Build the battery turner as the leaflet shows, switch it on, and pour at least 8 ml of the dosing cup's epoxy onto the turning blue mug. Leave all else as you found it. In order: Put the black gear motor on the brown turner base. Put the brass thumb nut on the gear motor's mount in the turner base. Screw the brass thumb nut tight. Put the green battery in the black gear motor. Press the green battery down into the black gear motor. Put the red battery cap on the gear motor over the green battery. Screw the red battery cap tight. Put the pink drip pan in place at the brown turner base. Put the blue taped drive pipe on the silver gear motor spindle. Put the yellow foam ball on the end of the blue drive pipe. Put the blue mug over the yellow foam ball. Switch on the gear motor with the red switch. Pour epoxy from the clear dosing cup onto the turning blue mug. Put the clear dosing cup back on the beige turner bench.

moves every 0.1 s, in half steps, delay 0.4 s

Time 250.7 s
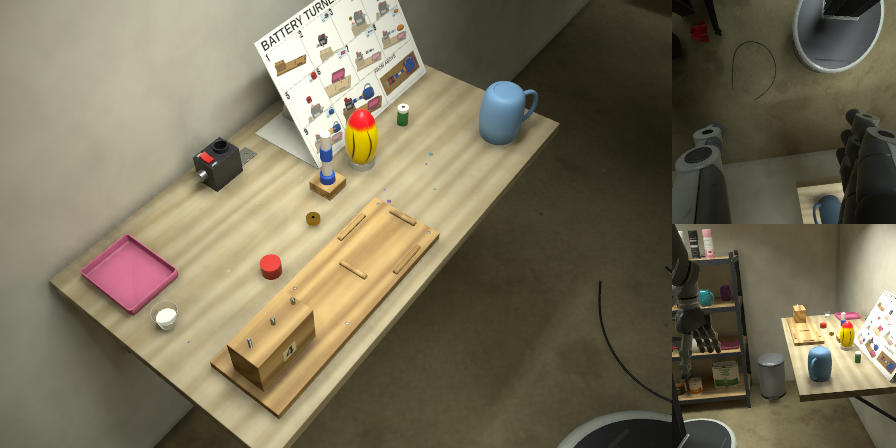C548 R686708495500600499422500437152t500408676i530590678m500590678r470590678e687560436

hold
R500494500
R500480500e500482500
R499464498e500464500
R500454500e499456498
R500454500e499456496
R500458500e500460500
R500472500e501468509
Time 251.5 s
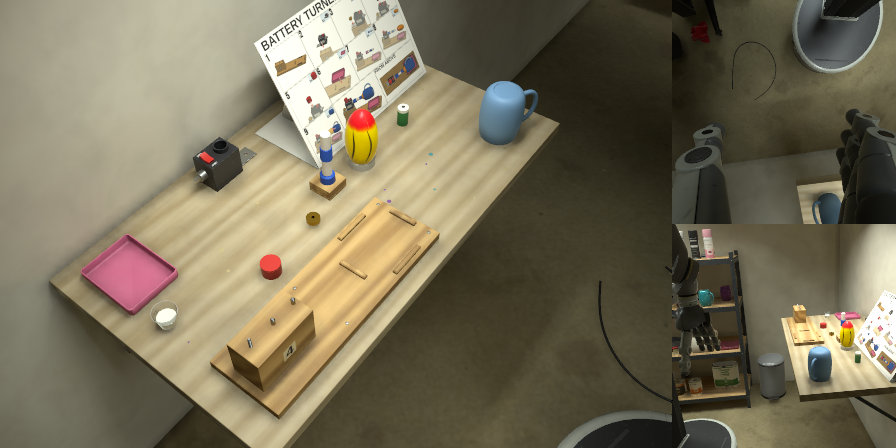C548 R686705495500600500422500437152t500408676i530590678m500590678r470590678e687558436

R500490500
hold
hold
hold
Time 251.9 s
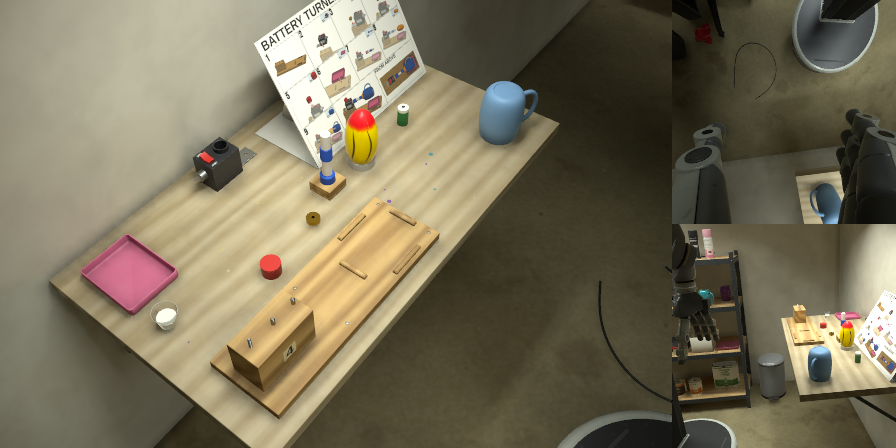C548 R686696495500600500422500437152t500408676i530590678m500590678r470590678e686548435

hold
B500500501
B500500505
B500500513
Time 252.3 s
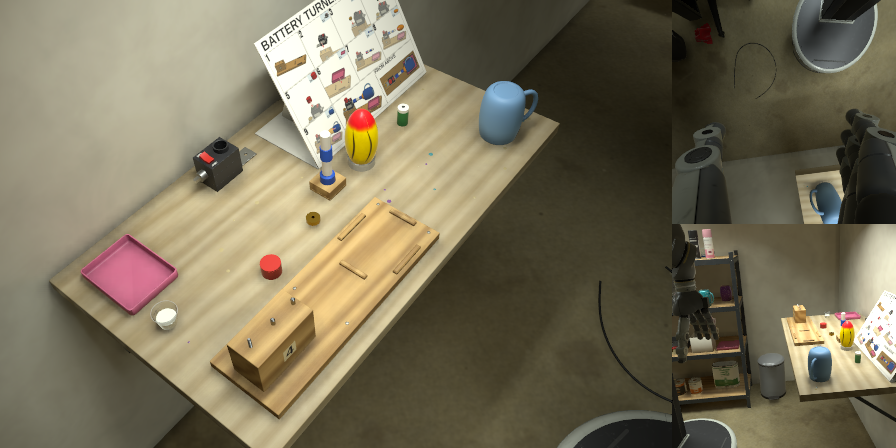C548 R686695495500600499422500437152t500408676i530590678m500590678r470590678e687547436

B500500522
B500500529
R497500500 B500500537
B500500544
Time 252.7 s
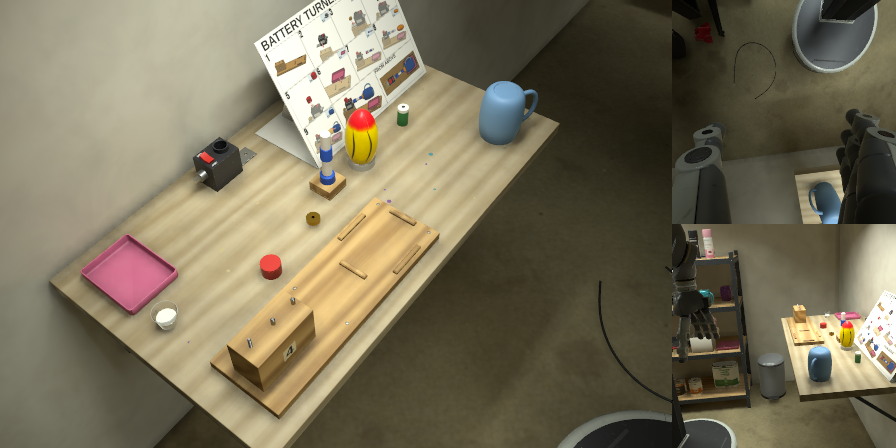C548 R685695495500600499423500437152t500408676i530590678m500590678r470590678e686547436

B500500551
B500500557
B500500562
B500500567
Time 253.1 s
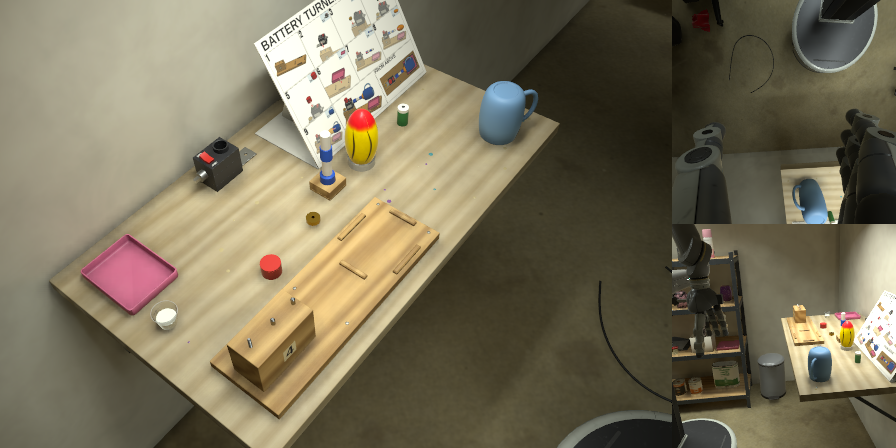C548 R672695495500600499429500429152t500408676i530590678m500590678r470590678e680547436

B500500572
R497500500 B500500575
B500500578
B500500580
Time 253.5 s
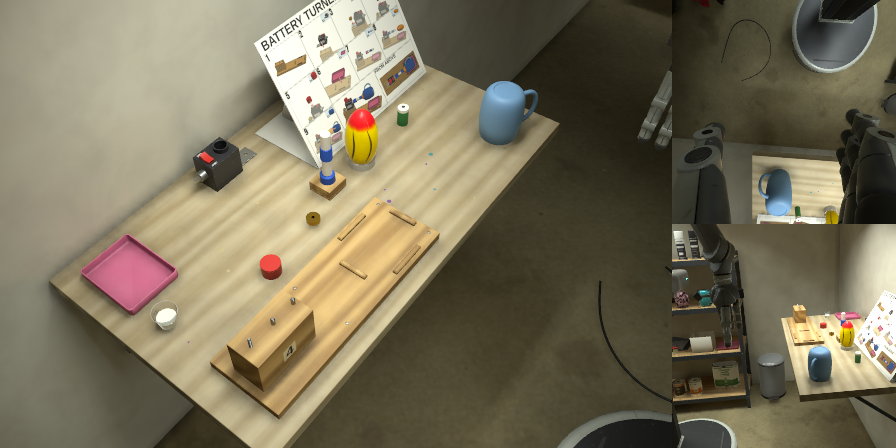C548 R649695491500600499443500418152t500408676i530590678m500590678r470590678e668547436

B500500582
B500500582
B500500582
B500500580
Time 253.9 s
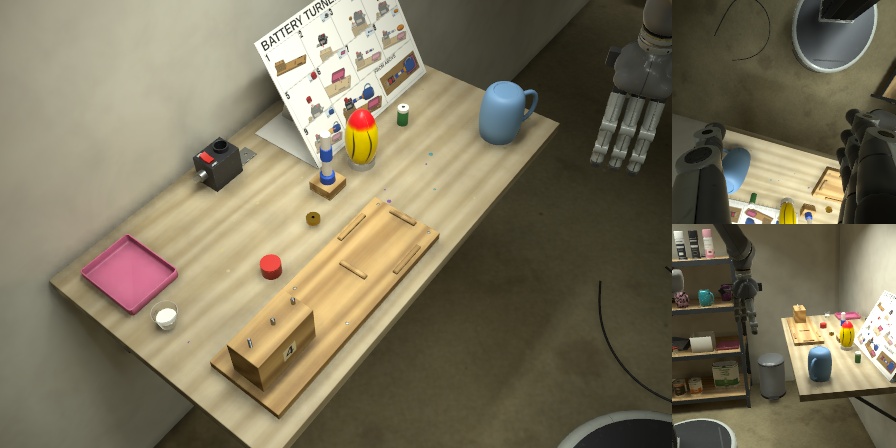C548 R620695481500600499464500407152t500408676i530590678m500590678r470590678e652547431

B500500578
B500500575
B500500572
B500500568
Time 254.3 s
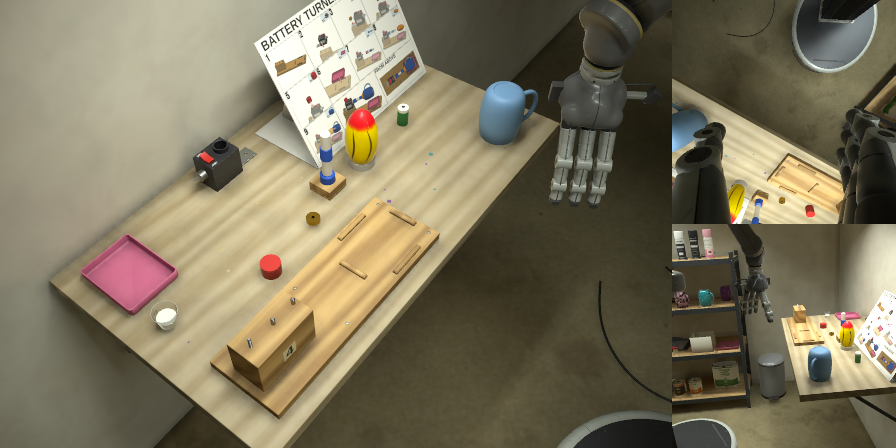C548 R593695462500600500488500401152t500408676i530590678m500590678r470590678e637547422

B500500563
B500500558
R501498502 B500500551
B500500544
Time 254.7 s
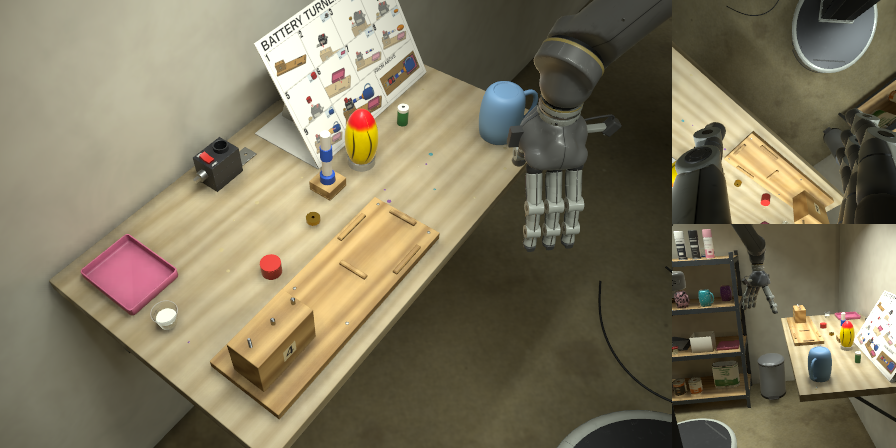C548 R574695440501600500511500401152t500408676i530590678m500590678r470590678e625547411

R501500502 B500500537
B500500530
B500500522
R501500502 B500500514
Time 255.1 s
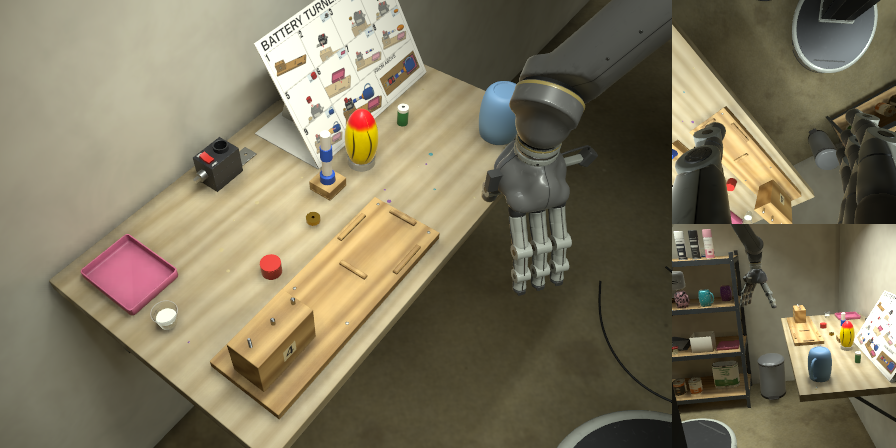C548 R563695422501600500528500404152t500408676i530590678m500590678r470590678e617547400

hold
B504500496
B511500486
B519500476
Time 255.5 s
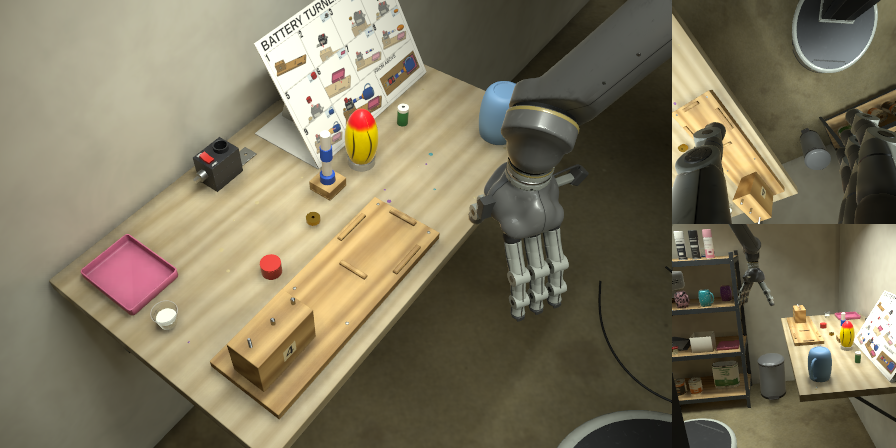C548 R559695412501600500535500407152t500408676i530590678m500590678r470590678e614547395

R497502500 B528499466
R498500501 B535499456
R500500503 B542498449
B549497441
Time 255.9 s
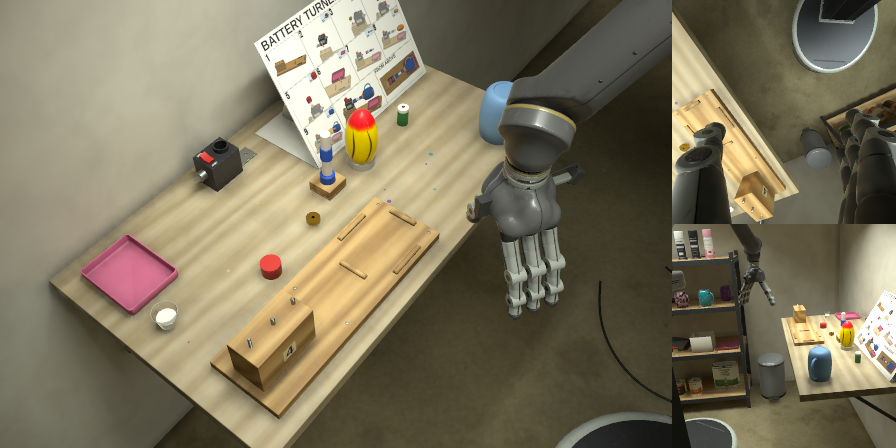C548 R557695413500600500534500406152t500408676i530590678m500590678r470590678e613547394

B554497435
B558496431
B561496426
R502500503 B564495424
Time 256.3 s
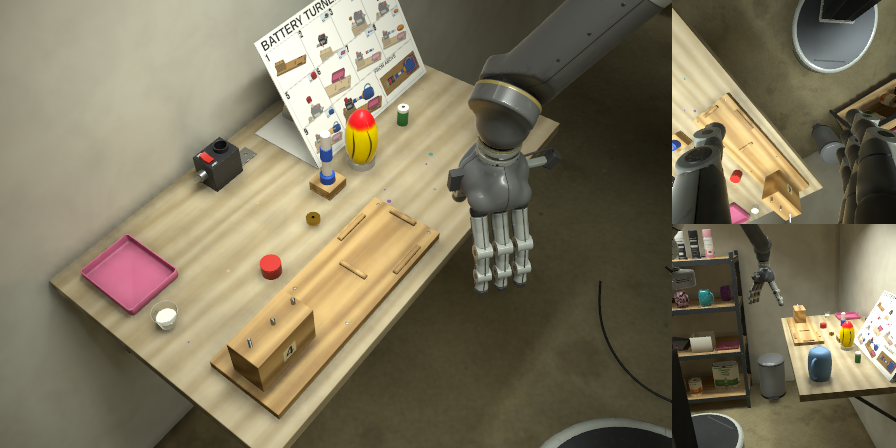C548 R549695426500600500520500402152t500408676i530590678m500590678r470590678e603546398

B565495422
B565495423
B564495424
B562496427
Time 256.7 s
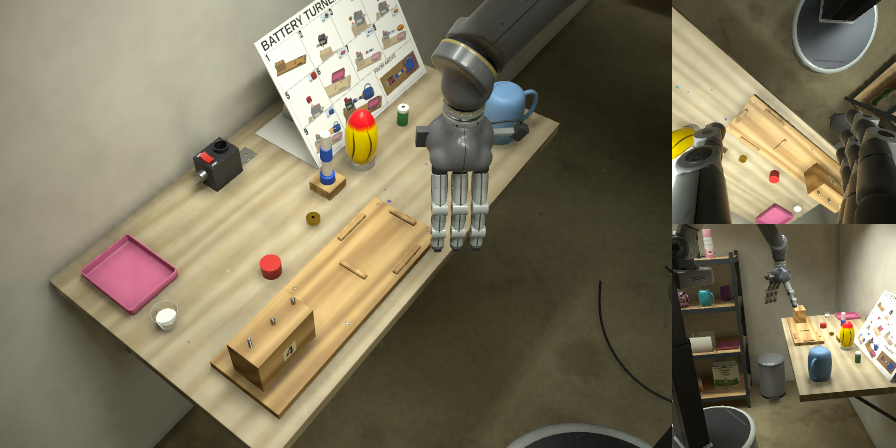C548 R540695446500600500498500400152t500408676i530590678m500590678r470590678e587547407

B559496431
B554496435
B549497441
R500500500 B542497450
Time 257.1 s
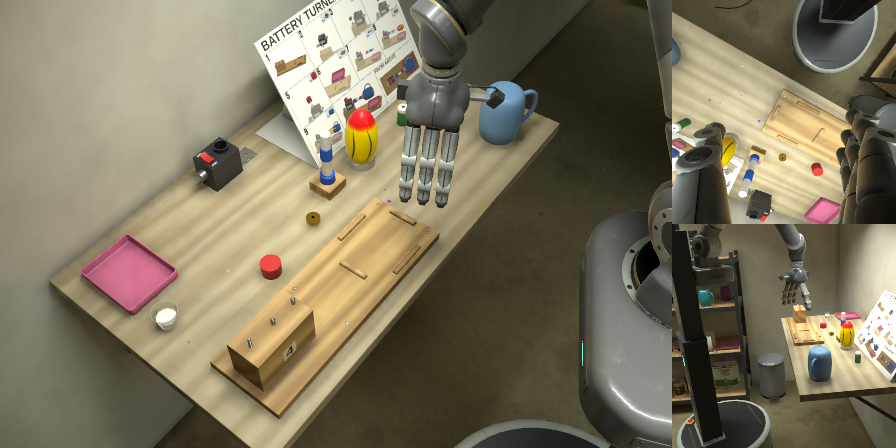C548 R536695470500600500474500403152t500408676i530590678m500590678r470590678e572547421

B535498457
B528498468
B521499477
R500498497 B512499487
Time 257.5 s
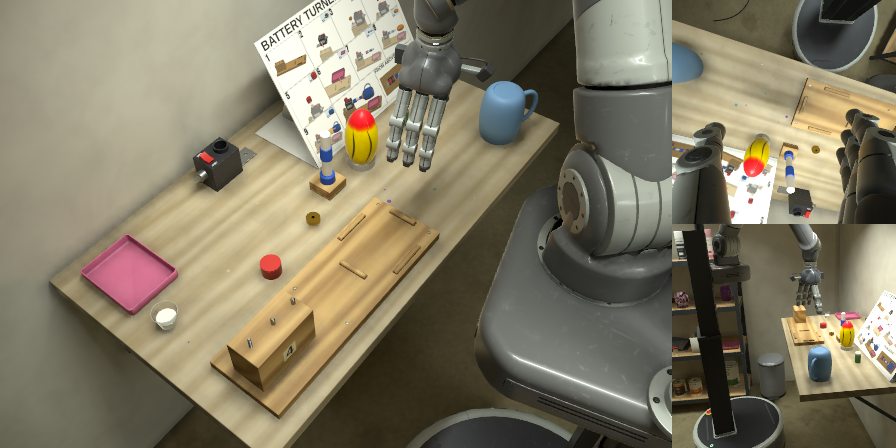C548 R536695490500600499456500410152t500408676i530590678m500590678r470590678e562547436

hold
hold
hold
hold
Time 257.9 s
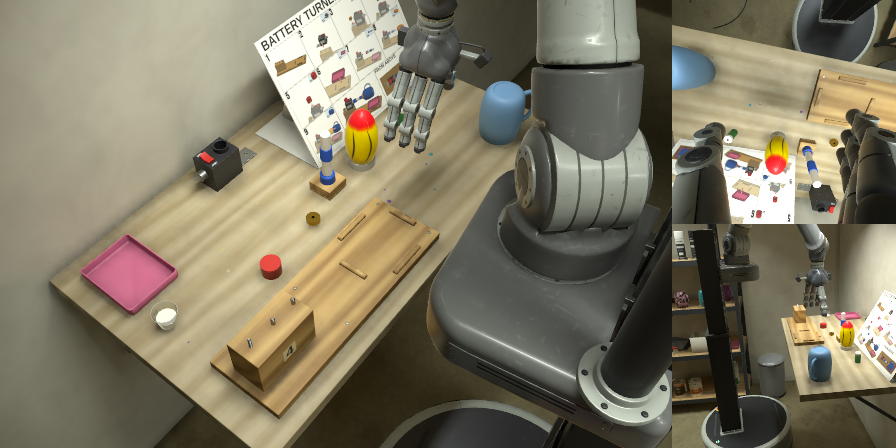C548 R537695500500600499448499415152t500408676i530590678m500590678r470590678e558547444

hold
hold
hold
hold
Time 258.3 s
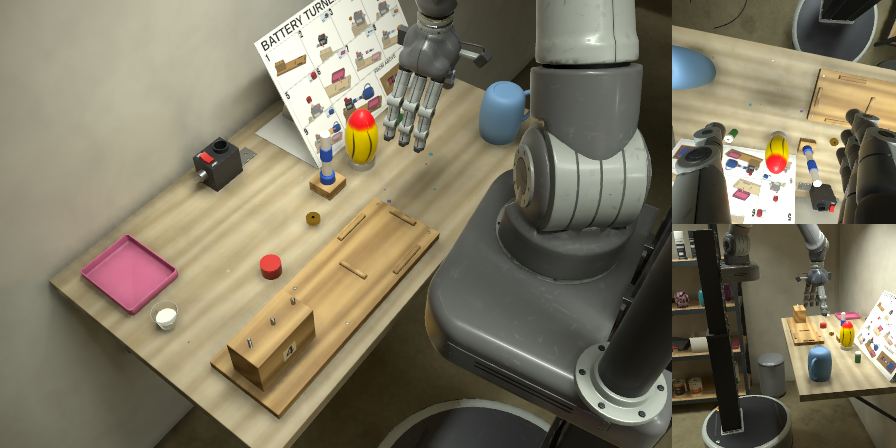C548 R538695500500600500448500415152t500408676i530590678m500590678r470590678e558547445

hold
B500500500
Rr500504499
Rr500514494
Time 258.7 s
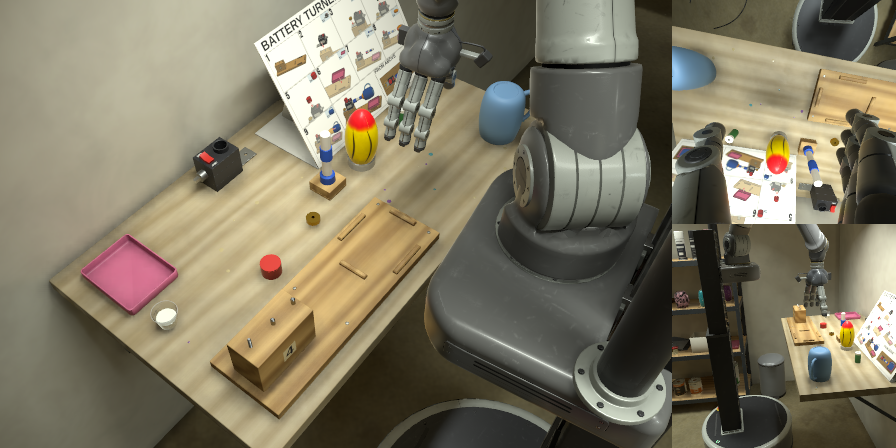C548 R538695500500600500448500415152t500408676i530590678m500590678r470590678e558547445

Rr500522488
Rr500522487
Rr500516489
Rr500513490
Rr500509492
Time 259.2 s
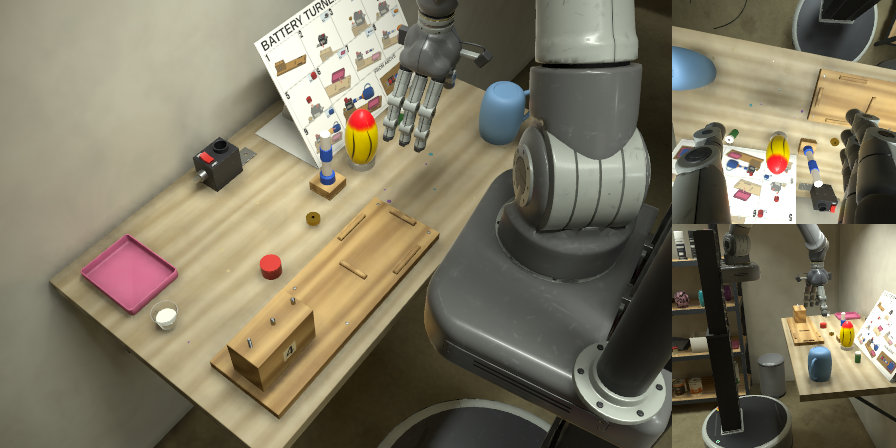C548 R538695500500600499448500415152t500408676i530590678m500590678r470598675e558547445

Rr500507494
Rt500502500i500499500m500499500
R490500500t500510500i500490500m500490500
R477498502t500512500i500488500m500488500
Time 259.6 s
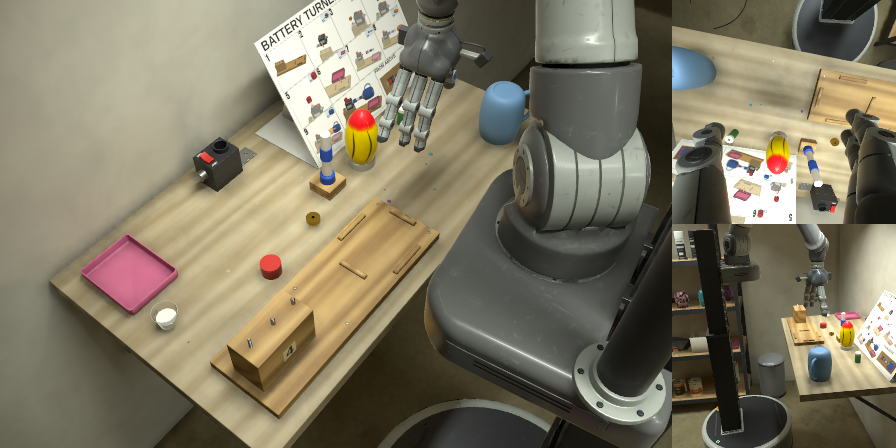C548 R538695500500600499448500415152t500407676i530590678m500590678r470619661e558547445

R453498506501502502500t500511499i500489499m500489499
R431500509502502503500t500509499i500490499m500490499
R410502511503502505500t500507500i500489500m500489500
R400500511503502505500t500507500i500488500m500488500
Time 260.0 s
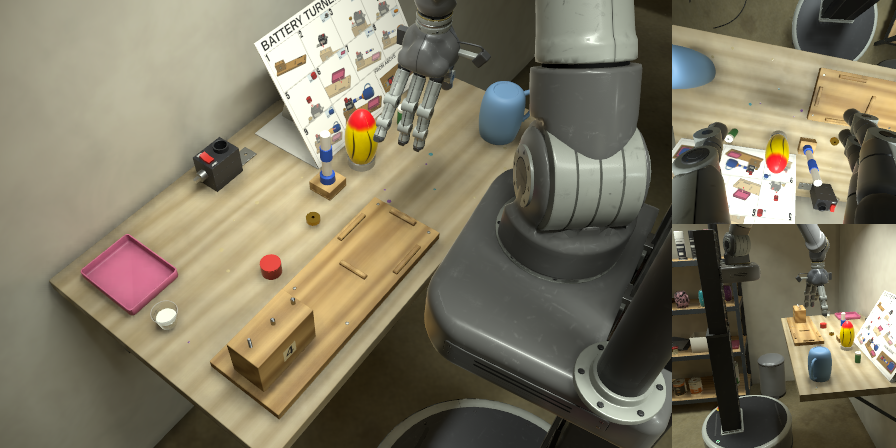C548 R536695500500600499448500415148t500413677i530584679m500584679r470625657e558547445

R396498512503502505500t500507500i500495500m500495500
R396498512503502505500t500507500i500495500m500495500
R396500512503502505500t500508500i500497500m500497500
R398502511503502505500t500500501i500495500m500495500r500499501
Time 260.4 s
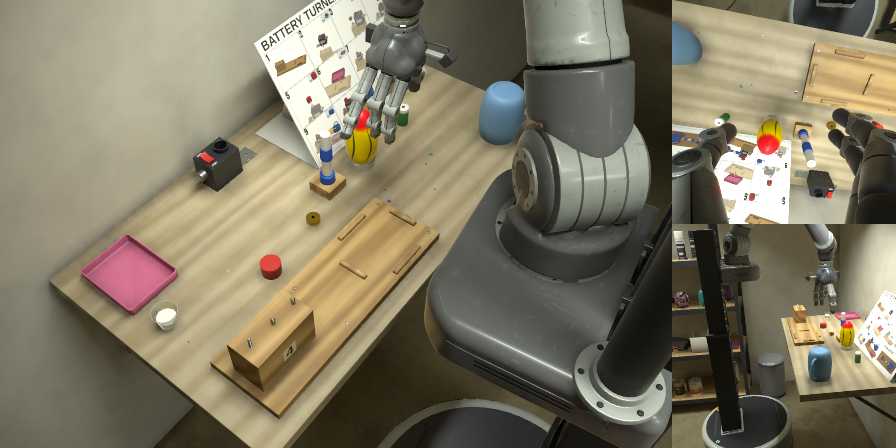C548 R520695502497600501446500416123t500424676i530570678m500570678r470625657e551548446

R396500512503502505500t500497500i500499500m500499500r500500499
R395500510503502505500t500503499r500500499
R395502510503502505500t500508500i500494500m500494500r500498501
R398502511503502505500t500502499i500501500m500501500r500501500
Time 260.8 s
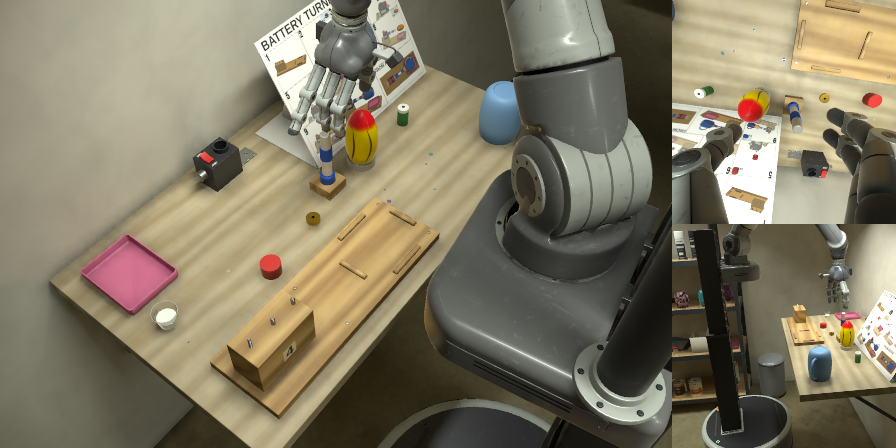C548 R497695505495600503445500417109t500432676i530564678m500564678r470625657e541552448

R399500512505502507500t500502500i500501500m500501500r500500501
R399498512505502507500r500501500
R399502509505502504500
R403506507505502504500
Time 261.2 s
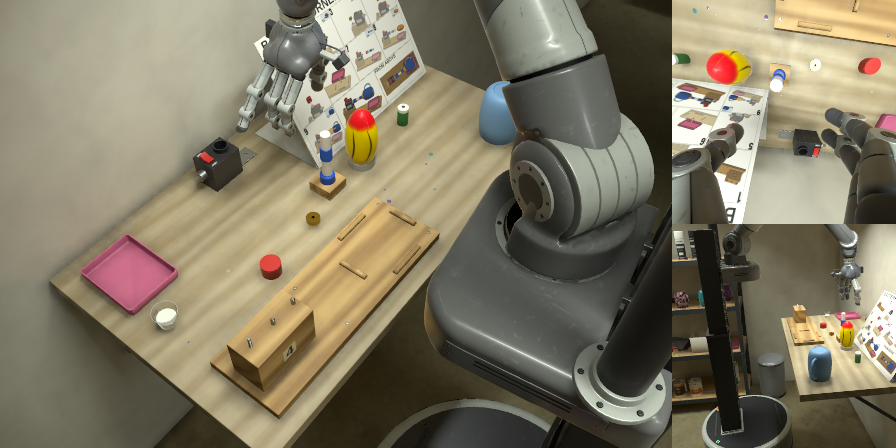C548 R474695507492600505443500418103t500434676i530561678m500561678r470623657e529558450

R414522506505502507500
R427542507505502507500
R446566506503502505500
R460584506503502505500
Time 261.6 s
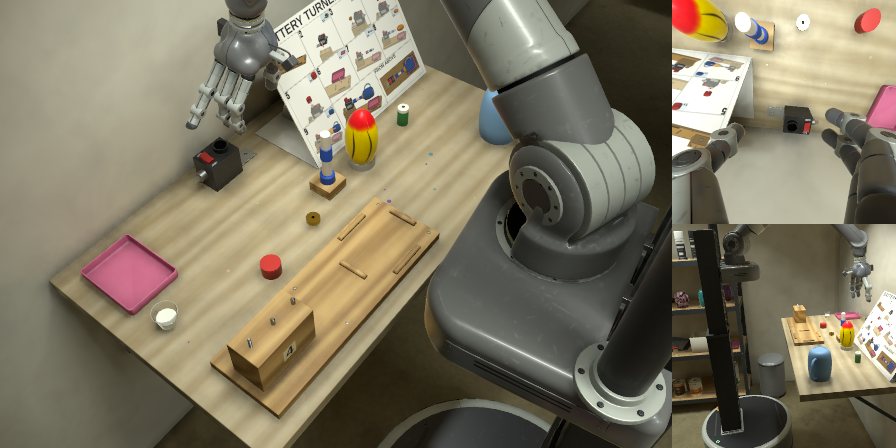C548 R451696510489599508442500419105t500434676i530563678m500563678r470625657e518567450

R475582506503502505500
R481568504503502505500
R488544504
R494524502
